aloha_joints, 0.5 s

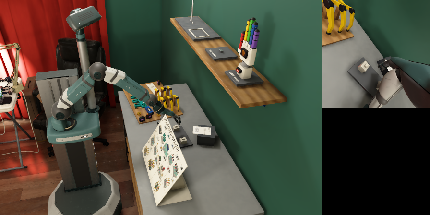R joints -83 39 94 10 -14, 133 635 106, 14 0 -99, -7 100 -1, 96, tips 15 -22 117, 21 115 120, 4 116 119. Torso joints 602. Base. Camera 1499 233 1258, -79 20 -58, 25 97 0
[-1.446, 0.673, 1.639, 0.183, -0.241, 1.00, 0.015, -0.022, 0.117, 0.021, 0.115, 0.120, 0.004, 0.116, 0.119, 0.602, 0.000, 0.000, 0.000]

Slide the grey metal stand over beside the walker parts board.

[-1.439, 0.910, 1.318, 0.256, -0.237, 1.00, 0.016, -0.022, 0.117, 0.022, 0.119, 0.117, 0.004, 0.116, 0.119, 0.602, 0.000, 0.000, 0.000]
